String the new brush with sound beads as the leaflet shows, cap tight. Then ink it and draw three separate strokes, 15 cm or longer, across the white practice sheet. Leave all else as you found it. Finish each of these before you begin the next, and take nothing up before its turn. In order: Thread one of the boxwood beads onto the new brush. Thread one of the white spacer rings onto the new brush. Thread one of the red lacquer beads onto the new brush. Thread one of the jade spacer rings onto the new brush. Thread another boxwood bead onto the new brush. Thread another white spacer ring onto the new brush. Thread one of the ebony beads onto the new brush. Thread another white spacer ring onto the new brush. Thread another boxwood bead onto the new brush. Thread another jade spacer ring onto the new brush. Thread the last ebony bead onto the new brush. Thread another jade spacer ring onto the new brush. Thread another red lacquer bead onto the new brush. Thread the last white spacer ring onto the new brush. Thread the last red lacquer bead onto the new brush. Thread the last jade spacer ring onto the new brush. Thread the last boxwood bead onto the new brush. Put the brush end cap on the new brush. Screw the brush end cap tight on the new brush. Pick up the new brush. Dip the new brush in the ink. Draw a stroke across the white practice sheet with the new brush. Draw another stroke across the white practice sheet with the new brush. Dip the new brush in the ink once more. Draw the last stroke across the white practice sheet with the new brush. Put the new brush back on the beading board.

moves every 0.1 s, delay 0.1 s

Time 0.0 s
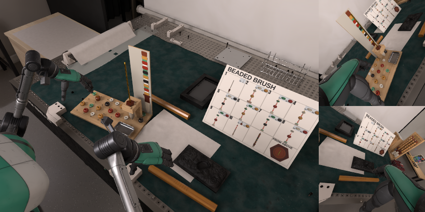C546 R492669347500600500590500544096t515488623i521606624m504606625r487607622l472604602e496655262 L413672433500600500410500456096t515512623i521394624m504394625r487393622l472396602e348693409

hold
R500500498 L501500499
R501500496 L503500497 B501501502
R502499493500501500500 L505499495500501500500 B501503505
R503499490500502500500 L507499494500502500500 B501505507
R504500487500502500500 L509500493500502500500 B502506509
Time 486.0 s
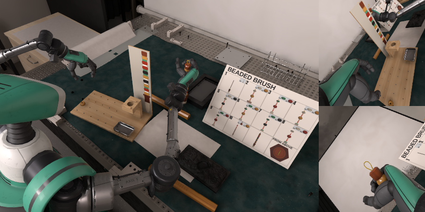C546 R530655474480472594595473512006t515512624i520531592m505535601r490536600l475571609e503678345 L415669460500600500407500464056t515489624i524418625m506418625r490460566l478461559e314652452

R500508513494498503500i500500504r500500502l501505501
R500508513494497503500i500500504l500504501
R500509513493497503500i500501504l500504501
R501510513494498503500i500501504l500504500
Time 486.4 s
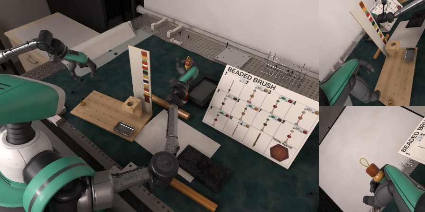C546 R530658479478479595596477517007t515512624i520532597m505535601r490536602l475576610e502677348 L415669460500600500407500464056t515489624i524418625m506418625r490460566l479461559e314652452

R503509512495498503500i500501504l499505500
R502508511495499503500i500501504l499504500
R502507510495499503500l499503500
R501507510495499504500l500503500
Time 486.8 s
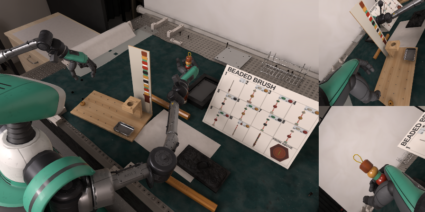C546 R531662484476486596596484521007t515512624i520533602m505535601r490536602l474582610e501675352 L415669460500600500407500464056t515489624i524418625m506418625r490460566l479461559e314652452

R502507511494499504500l500503500
R501507511494499503500l500503500
R499507510495500502500l499504500
R498506509495500502500l499504499
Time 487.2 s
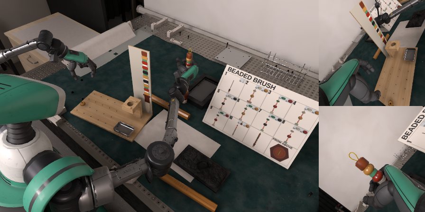C546 R531666489476492597597489523007t515512624i520533602m505535601r490536602l473587610e499673355 L415669460500600500407500464056t515489624i524418625m506418625r490460566l478461559e314652452

R496505509494500501500
R496503508495499501500
R496503505496500500500e499488505
R497503503e500488503
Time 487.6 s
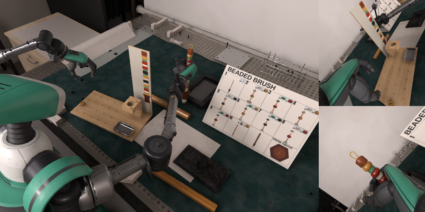C546 R529667492475498597597492524007t515512624i520533602m505535601r490536602l473589609e498668358 L415669460500600500407500464056t515489624i524418625m506418625r490460566l479461559e314652452

R497501502498500499500e500490502
R497501502e499493502
hold
hold
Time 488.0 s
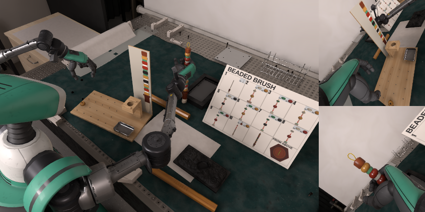C546 R529668492475499597596492525007t515512624i520533602m505535601r490536602l473589609e498665359 L415669460500600500407500464056t515489624i524418625m506418625r490460566l479461559e314652452

hold
hold
hold
Ri499498494m500495491r501493491
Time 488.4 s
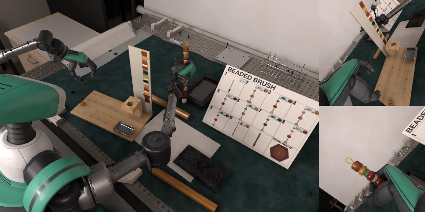C546 R529668492475500597597492525007t515512624i520533602m505535601r490535601l473589609e498665359 L415669460500600500407500464056t515489624i524418625m506418625r490460566l479461559e314652452

Ri499496494m500493489r501492490
Ri499497494m500494489r501493490
Ri500498494m500496490r501494489
Rr501495490
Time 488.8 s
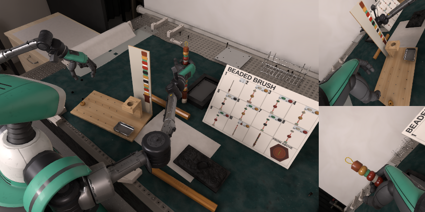C546 R529668492475500597597492525002t515512624i519530594m505528587r491526588l473589609e498665359 L415669460500600500407500464056t515489624i524418625m506418625r490460566l479461559e314652452

Ri500500496m500500494r501497492
Ri500500496m500501496r500500494
Ri500500496m500502496r500501495
Ri500500496m500502496r500501496
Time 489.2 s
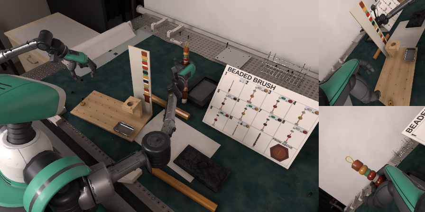C546 R529668492475500597597492525002t515512624i519529588m505528580r492524578l473589609e498665359 L415669460500600500407500464056t515489624i524418625m506418625r490460566l479461559e314652452

Ri500500496m500502496r500501496
Ri500501496m500502496r500501496
Ri500501496m500502496r500502496
Ri500501496m500502496r500502496
Ri500501496m500502496r500502496
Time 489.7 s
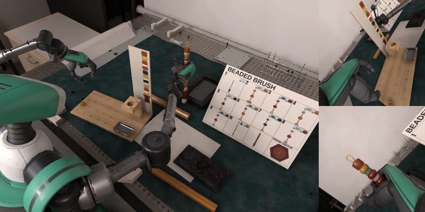C546 R529668492475500597597492525004t515512624i519531582m505532573r492527572l473589609e498665359 L415669460500600500407500464056t515489624i524418625m506418625r490460566l479461559e314652452

Ri500501496m500502496r500502496
Ri500501496m500503497r500502496
R500500499i500501496m500503497r500502496
R501499498i500501496m500503497r499502497
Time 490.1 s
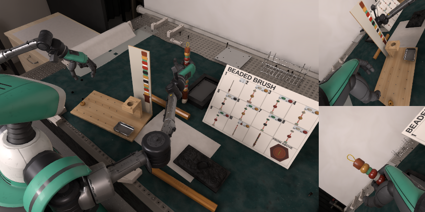C546 R529668492475500597597492525007t515512624i519532577m506535569r491530566l473589609e498665359 L415669460500600500407500464056t515489624i524418625m506418625r490460566l479461559e314652452

Ri500502496m500503497r499503497
R501500498i500502496m500503497r500503497
R500501498i500502496m500503497r500503497
Ri500502496m500503498r500503497
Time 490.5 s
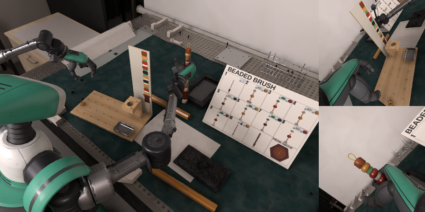C546 R529668491475500597597492525009t515512624i520535572m506537565r490533563l473589609e499665358 L415669460500600500407500464056t515489624i524418625m506418625r490460566l479461559e314652452

R500500499i500502496m500503498r500503497
R501499498r500503497
Ri500502497r500503497
R501499498i500502496m499503499r500503497
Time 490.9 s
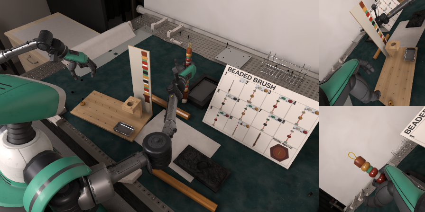C546 R530668491475500597597492525010t515512624i520536570m506538564r490535561l473589609e499665357 L415669460500600500407500464056t515489624i524418625m506418625r490460566l479461559e314652452

Rr500503497
Ri500502496r501503497
hold
Ri500503497
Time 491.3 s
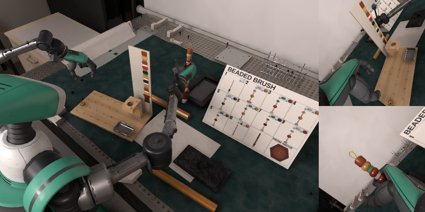C546 R530668491475500597597492525011t515512624i520537568m506539564r490537559l473589609e499665357 L415669460500600500407500464056t515489624i524418625m506418625r490460566l479461559e314652452

Rr501501499
Ri500503497r500501499
Rr500501499
hold
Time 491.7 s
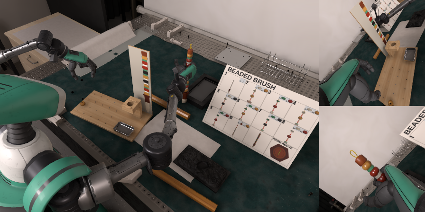C546 R530668491475500597597492525012t515512624i520539566m506539565r490537558l473589609e499665357 L415669460500600500407500464056t515489624i524418625m506418625r490460566l479461559e314652452

Ri500503497r500501500
Ri500503497
Rm500502498
Ri500503497
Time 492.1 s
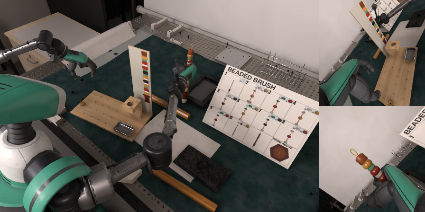C546 R530668491475500597597492525013t515512624i520541566m506540565r490537559l473589609e499665357 L415669460500600500407500464056t515489624i524418625m506418625r490460566l479461559e314652452

hold
Rm500500498
Ri501501497
Ri501500497
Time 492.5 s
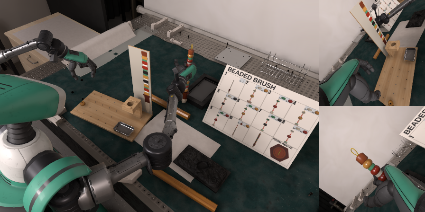C546 R530668491475500597597492525014t515512624i520542565m506540565r490537560l473589609e499665357 L415669460500600500407500464056t515489624i524418625m506418625r490460566l479461559e314652452

hold
Ri500500497
Ri499500496
Ri499501496
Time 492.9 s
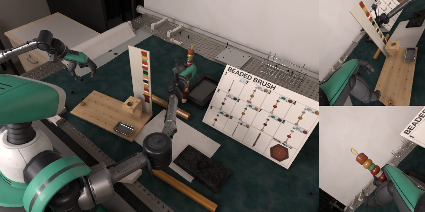C546 R530668491475500597597492525013t515512624i520541565m506539566r490537559l473589609e499665357 L415669460500600500407500464056t515489624i524418625m506418625r490460566l479461559e314652452

Ri500502497m499501498
hold
hold
hold
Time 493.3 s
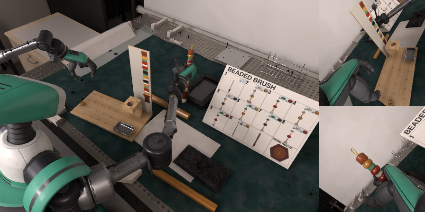C546 R530668491475500597597492525013t515512624i520542565m505540566r490537560l473589609e499665357 L415669460500600500407500464056t515489624i524418625m506418625r490460566l479461559e314652452

hold
hold
Ri500501497
hold
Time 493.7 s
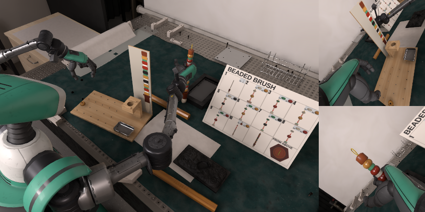C546 R530668491475499597597492525013t515512624i520541565m505540566r490537559l473589609e499665357 L415669460500600500407500464056t515489624i524418625m506418625r490460566l479461559e314652452

hold
hold
hold
hold
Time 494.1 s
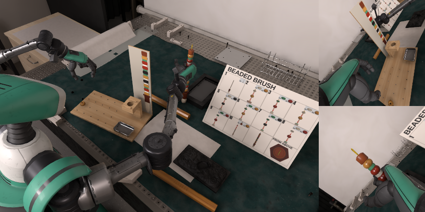C546 R530668491475500597597492525013t515512624i520541564m505540565r490537559l473589609e499665357 L415669460500600500407500464056t515489624i524418625m506418625r490460566l479461559e314652452

hold
hold
hold
hold
